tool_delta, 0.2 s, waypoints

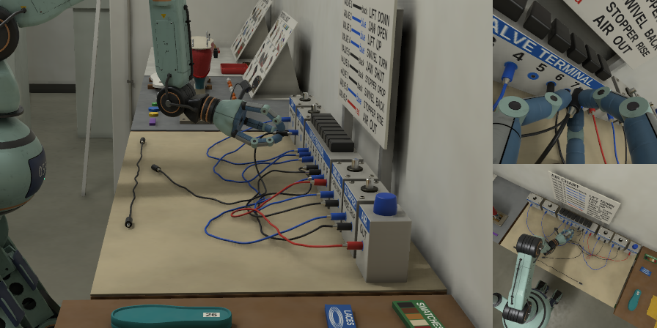R 81 438 1784, 93 23 -29, -22 -26 -94, 9, tips 0 -13 145, 11 6 145, -10 6 145. Base. Camera 1344, 1 28 96, 100 -2 0

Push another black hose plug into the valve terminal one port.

R505463490509502491491t500513493i482491488m516490489 B500500500
